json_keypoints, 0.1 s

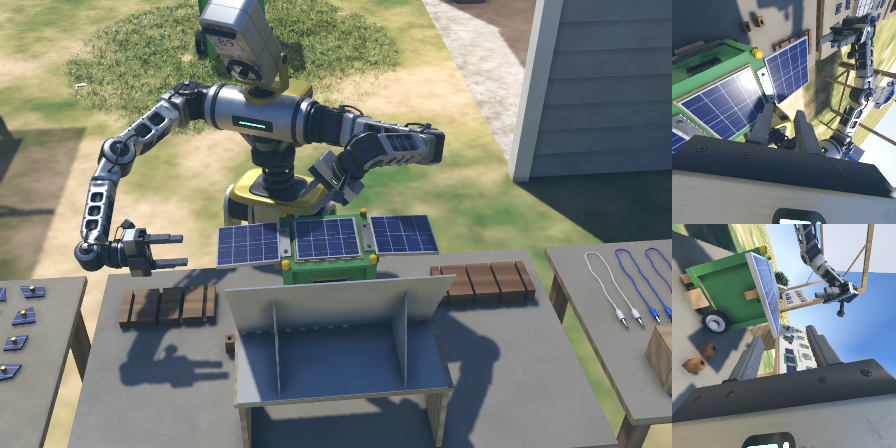R 522 -3 266, -38 92 3, 2 -2 100, 60. L 419 290 414, -6 -64 -77, -7 -76 64, 30. Base. Camera 1622 785 1334, -75 -27 -61, -34 94 0
{"right": {"points": [568.5, -113.6, 262.8, 521.8, -2.0, 225.9, 523.0, -3.7, 305.7]}, "left": {"points": [425.8, 366.7, 506.1, 417.3, 270.9, 430.1, 420.8, 308.9, 398.1]}, "base": [0.0, 0.0, 0.000]}

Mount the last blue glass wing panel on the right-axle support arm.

{"right": {"points": [570.9, -113.9, 265.9, 524.0, -2.3, 227.0, 525.3, -4.1, 311.2]}, "left": {"points": [425.8, 366.5, 506.1, 417.3, 270.7, 430.1, 420.7, 308.8, 398.1]}, "base": [-0.1, 0.0, 0.000]}
